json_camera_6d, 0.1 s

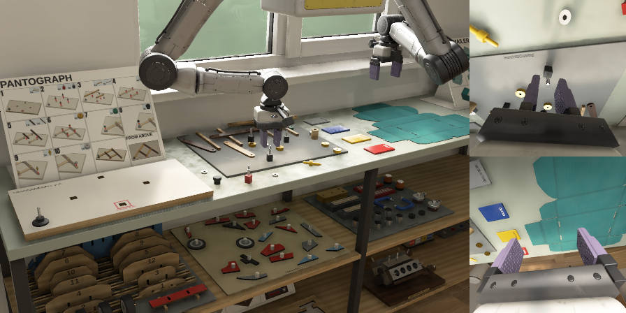R 540 -294 1833, -2 93 38, 87 -17 47, 94. L 105 -44 1515, -3 92 38, -98 6 -21, 29. Base. Camera 600, 2 -93 -38
{"right": {"position": [0.540, -0.294, 1.833], "rotation": [-0.500, -0.335, 0.799, 0.866, -0.171, 0.470], "gripper": 0.094}, "left": {"position": [0.105, -0.044, 1.515], "rotation": [0.217, 0.379, -0.900, -0.976, 0.060, -0.210], "gripper": 0.029}, "base": [0.000, 0.000, 0.000]}

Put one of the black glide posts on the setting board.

{"right": {"position": [0.540, -0.294, 1.833], "rotation": [-0.500, -0.335, 0.799, 0.866, -0.171, 0.470], "gripper": 0.094}, "left": {"position": [0.105, -0.039, 1.516], "rotation": [0.213, 0.378, -0.901, -0.977, 0.063, -0.204], "gripper": 0.029}, "base": [0.000, 0.000, 0.000]}
